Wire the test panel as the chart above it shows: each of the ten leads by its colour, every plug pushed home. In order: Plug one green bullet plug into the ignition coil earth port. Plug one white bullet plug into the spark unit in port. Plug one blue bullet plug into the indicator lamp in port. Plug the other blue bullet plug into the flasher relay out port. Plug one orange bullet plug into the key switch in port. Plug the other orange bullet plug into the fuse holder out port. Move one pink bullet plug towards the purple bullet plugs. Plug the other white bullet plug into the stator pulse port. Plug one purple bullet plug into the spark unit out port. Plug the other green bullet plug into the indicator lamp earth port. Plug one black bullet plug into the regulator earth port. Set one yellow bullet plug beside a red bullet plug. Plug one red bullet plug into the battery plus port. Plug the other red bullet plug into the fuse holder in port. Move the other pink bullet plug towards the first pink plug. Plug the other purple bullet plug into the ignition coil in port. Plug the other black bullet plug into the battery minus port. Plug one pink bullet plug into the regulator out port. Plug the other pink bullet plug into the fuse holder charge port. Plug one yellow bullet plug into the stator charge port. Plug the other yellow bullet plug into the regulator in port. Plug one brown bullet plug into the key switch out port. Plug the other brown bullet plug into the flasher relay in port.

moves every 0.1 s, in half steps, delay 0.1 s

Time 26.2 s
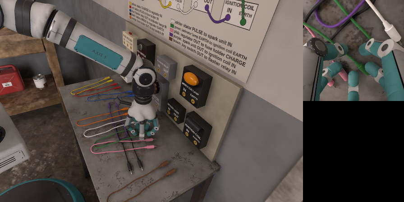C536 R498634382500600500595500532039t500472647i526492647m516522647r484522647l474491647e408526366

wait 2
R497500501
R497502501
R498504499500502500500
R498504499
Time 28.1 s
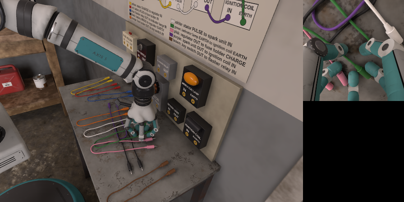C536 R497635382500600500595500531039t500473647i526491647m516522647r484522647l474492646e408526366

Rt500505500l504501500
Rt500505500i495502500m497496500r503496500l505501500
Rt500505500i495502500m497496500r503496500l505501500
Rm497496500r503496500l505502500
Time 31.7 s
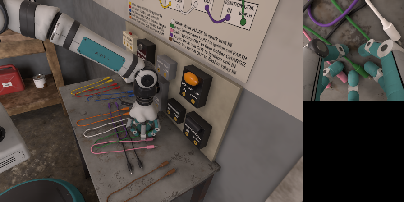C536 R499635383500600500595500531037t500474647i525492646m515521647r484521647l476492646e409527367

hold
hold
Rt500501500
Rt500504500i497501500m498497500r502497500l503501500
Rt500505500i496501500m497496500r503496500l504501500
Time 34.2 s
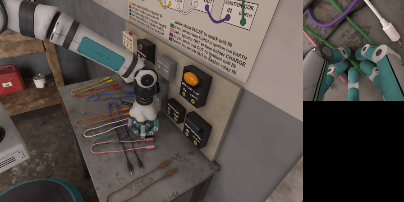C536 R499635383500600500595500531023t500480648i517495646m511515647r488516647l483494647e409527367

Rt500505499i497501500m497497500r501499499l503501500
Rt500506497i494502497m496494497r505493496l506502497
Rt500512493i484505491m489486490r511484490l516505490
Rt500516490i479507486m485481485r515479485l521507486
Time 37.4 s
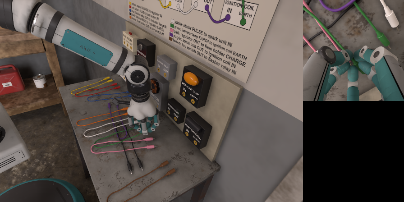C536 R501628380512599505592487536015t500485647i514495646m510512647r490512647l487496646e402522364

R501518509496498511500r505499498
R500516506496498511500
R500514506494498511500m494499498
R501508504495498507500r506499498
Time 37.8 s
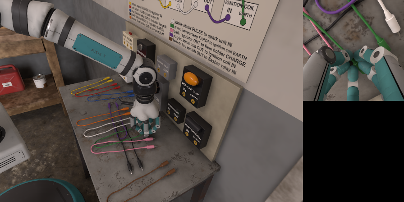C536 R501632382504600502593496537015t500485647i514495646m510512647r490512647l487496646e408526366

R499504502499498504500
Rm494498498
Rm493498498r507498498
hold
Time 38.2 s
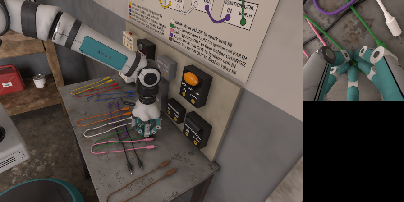C536 R501633382500600500592500539015t500485647i514495646m510512647r490512647l487496646e410527367

Rm493498497
Rr507498497
R498500499m492498497r508498497
R498502499
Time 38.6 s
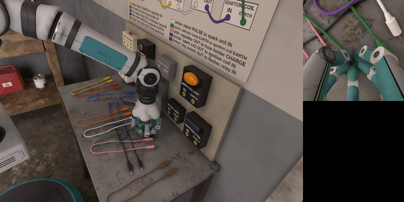C536 R501633382500600500592500539015t500485647i514495646m510512647r490512647l487496646e410527367

R498504499m492499496
R500504500r508498496
R500504500m491499496
R498504499r509499496
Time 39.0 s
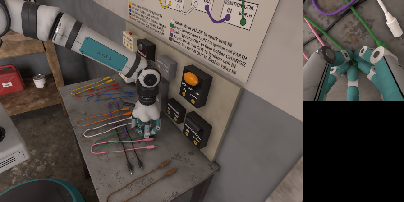C536 R501634382500600500592500539014t500485647i514495646m510511647r490511647l487496646e411528367

R498506499t500501499
R498508499
R498510499m490499497
R498512499499500502500t500501500r510499497
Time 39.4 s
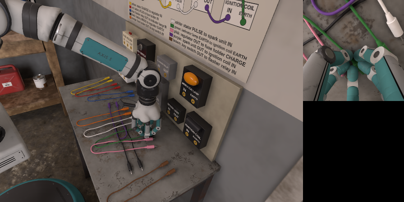C536 R502635382501600500592500539014t500485646i514495646m510511646r490511646l487496646e411528367

R498498499500500500500r510500497
Rm490500498
Rr510500497
Rt500501500r511499497
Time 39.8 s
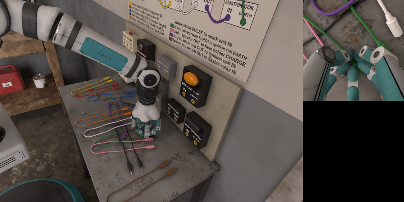C536 R502635382501600500592499539014t500485647i514495646m510511647r490512646l487496646e411528367

Rm489500497
hold
hold
R498500499499500502500
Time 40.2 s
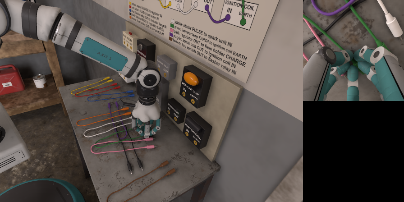C536 R502634382501600500592499539014t500486647i514495646m510511647r490512647l487496646e411528367

R498496499r512499496
R501488498m488500496r512499496
R501480496
R501478492
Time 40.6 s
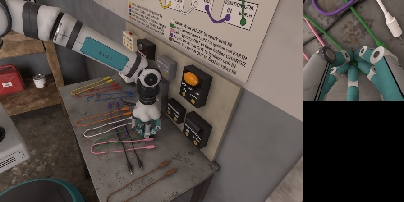C536 R502634382500600500592501539014t500486647i514495646m509512647r490512647l487496646e411528367

R504480489t500499500
R507482488m488499495
R507484488r513498495
R504484489
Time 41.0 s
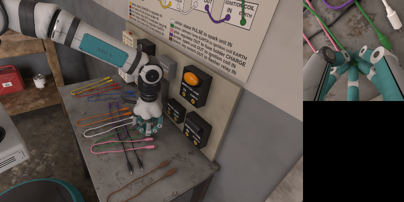C536 R503630380500600500592500539015t500485647i514495646m509512647r490512647l487496646e410527366

R504484489m487499495
R503486491r513498494
R502490494m487498494
R501494498
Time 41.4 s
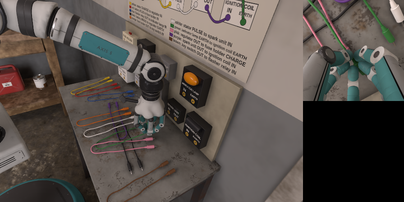C536 R504627378500600500592500539015t500485647i514495646m510513647r491512647l487496646e410527365

Rr514497494
Rm486498494
hold
Rm486497494
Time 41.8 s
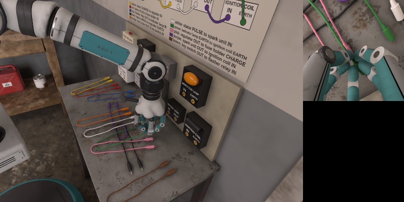C536 R504626378500600500592500539015t500485647i514495646m510513647r490512647l487496646e410527365

R502498494
R507496486503500497500m485497494
R514494478505500491500r515497494
R520492473505500487500
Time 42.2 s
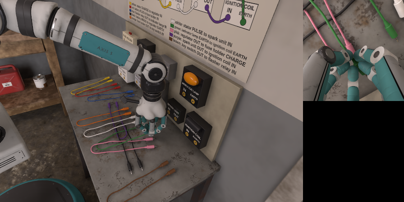C536 R506626376501600501592498539015t500485647i514495646m510513647r490512647l487496646e410527364

R522494470505498485500m485496494
R524494468507498486500
R524492468507500486500m484496493r515496493
R524492468505500485500r516496493
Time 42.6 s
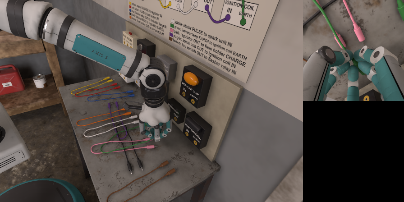C536 R511625370512599506591487539015t500485647i514495646m509512647r490512647l487496646e409526361

R523496470505498485500
R523500470507498486500m484496493
R524504468507498486500
R526508469505498485500r516496492
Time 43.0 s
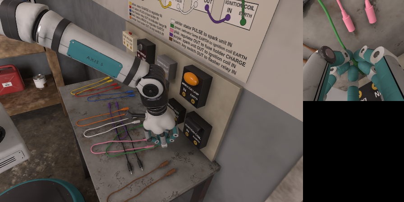C536 R517625363522597511589475539015t500485647i514495646m509512647r490512647l487496646e409526358

R527510467505498485500
R525510466507498488500m483496492r517496492
R522508470507498488500
R520506475504498489500m483496492
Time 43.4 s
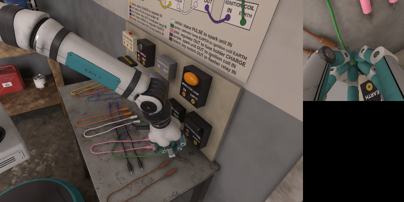C536 R524627356531594516585465539014t500485647i514495646m509512647r490512647l487496646e411527355

R516504480503498491500
R512502485503498492500
R506500489r518497492
R501500498501500498500
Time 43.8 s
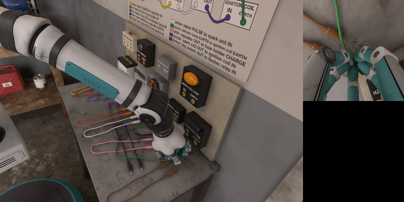C536 R527628352537591518582459539014t500485647i514495646m509512647r490512647l487496646e412528352

Rr518497491
R497498501m482496491
hold
Rr519497491
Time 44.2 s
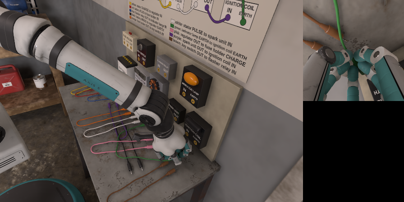C536 R528629352537591519582458539014t500485647i514495646m509512647r490512647l487496646e413529352

hold
hold
hold
Rm481496491
Rr520496491
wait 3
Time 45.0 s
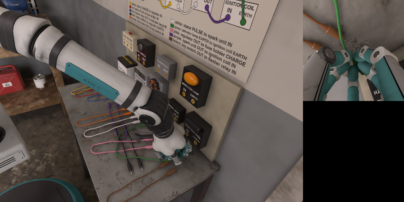C536 R528628352537591519582458539014t500485647i514495646m509512647r490512647l487496646e412529352

hold
Rr521497491
hold
R501496503m480496490
R507496505500496500500
R511496506501494498500
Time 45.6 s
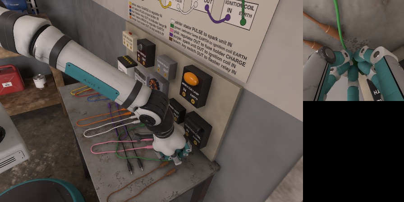C536 R528628352537591519582458539014t500485647i514495646m509512647r490512647l487496646e413529352

R512494507501494498500r522496490
R512494509500494500500
R512496509500494500500
R511494506501496498500m479495490
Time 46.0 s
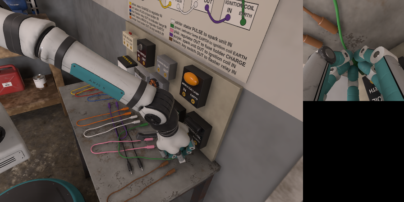C536 R531628354537591520580458543014t500485647i514495646m509512647r491512647l487496646e415530352

R509494505501496498500
R507494505
R504498501500498500500r522497489
R500498500
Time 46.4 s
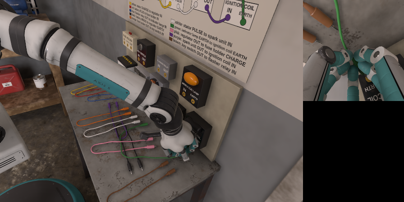C536 R533627355536591522578458545014t500485647i514495646m509512647r491512647l487496646e417532352

hold
Rm478495489r523497489
hold
hold
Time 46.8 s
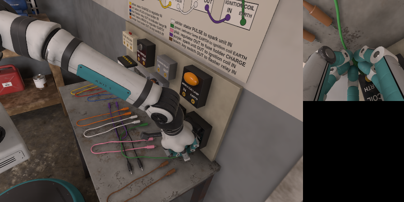C536 R534627356536591522578458546014t500485647i514495646m509512647r491512647l487496646e417532352

hold
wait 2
R497498501m477495489r524497489
R499498502
R501498503m477495488r524497488
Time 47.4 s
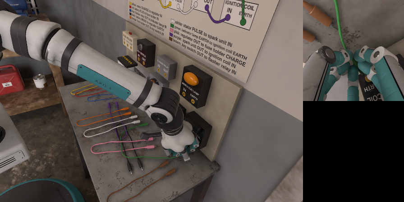C536 R534627356536591522578458546014t500485647i514495646m509512647r491512647l487496646e417532352

hold
R499496502
R500496500
R500498500
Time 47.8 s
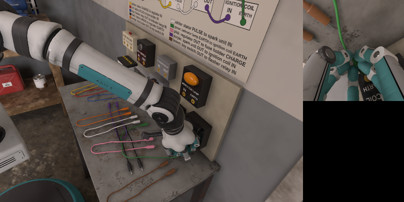C536 R534627356536591522578458546014t500485647i514495646m509512647r491512647l487496646e417532353

R499498502r525497488
R499496502m476495488
R500496500
R500498500
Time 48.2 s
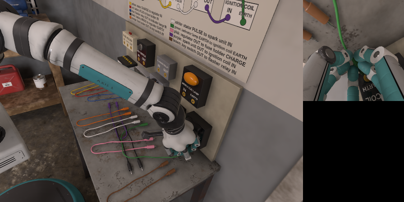C536 R535627356536591522578458546014t500485647i514495646m509512647r491512647l487496646e418532353

R499498502m476495487
R499496502r525497487
R498496499
Rr526497487
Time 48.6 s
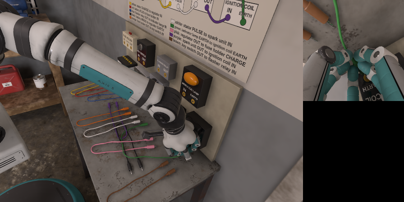C536 R535627356536591522578458546014t500485647i514495646m509511647r491511647l487496646e418533353

Rm476495487
Rt500501499
Rm475495487
hold
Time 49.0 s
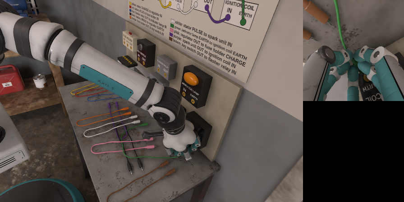C536 R535627356536591522578458546014t500485647i514495646m509512647r491512647l487496646e418533353

hold
Rt500502500r527497487
hold
hold
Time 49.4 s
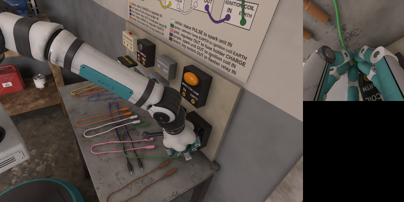C536 R535627356536591522578458546014t500485647i514495646m509512647r491512647l487496646e418533353

hold
Rm474495487r527496487
R497496501
hold
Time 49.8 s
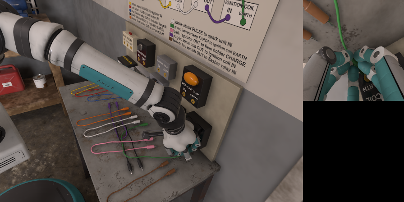C536 R535627356536591522578458546014t500486647i514495646m509512647r491512647l487496646e418533353

R496494501501500498500
R496494499501500496500
R496494499502500494500m474494486
R496494499502500494500
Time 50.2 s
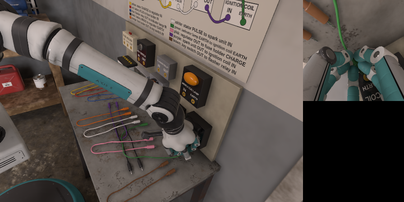C536 R535627356537590522578457546014t500486647i514495646m509512647r491512647l487496646e417532353

R496492499504500495500r528496486
Rm473494486
R498492499502500494500t500500499
R498492499502500494500
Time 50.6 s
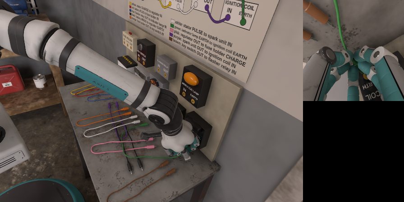C536 R534627356540589524577454545013t500486647i514495646m509512647r491512647l487496646e416531352

hold
Rm473495485
Rr528496485
hold
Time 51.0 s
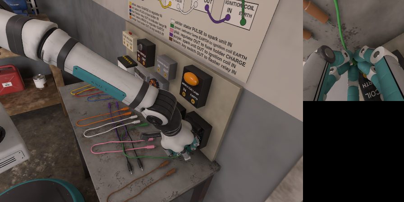C536 R534626356541588524576452544014t500485646i514495646m509511647r491512647l487496646e416531352

Rt500501500
R497494501501500498500
hold
hold
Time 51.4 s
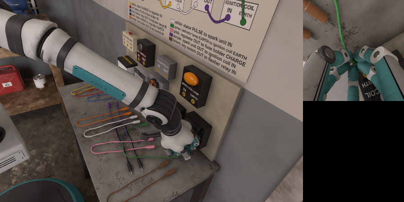C536 R534626356541588524576452544013t500485647i514495646m509511647r491511647l487496646e415531352

Rr528497485
R498496499501500496500t500502500
R498494499505500493500
R498492499505500491500
R498492499505500491500m473496485
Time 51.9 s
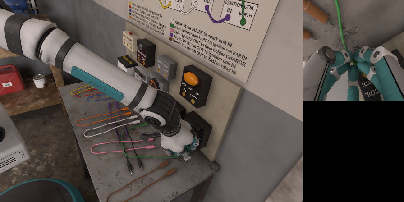C536 R534626356543587525575450544013t500486647i514495646m509511647r491511647l487496646e415530352

R497490501505500491500
R499490502506500489500
R499490502507500488500
R499490502507500488500
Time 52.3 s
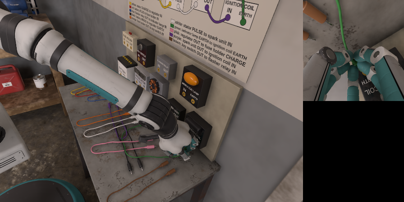C536 R534626356547583528572445542012t500486647i514495646m509511646r491511646l486496646e413529351

R502490501507500486500t500500499r528498485
R502490501509500486500
R497496501497500503500m472497486r528499486
Rm472498486
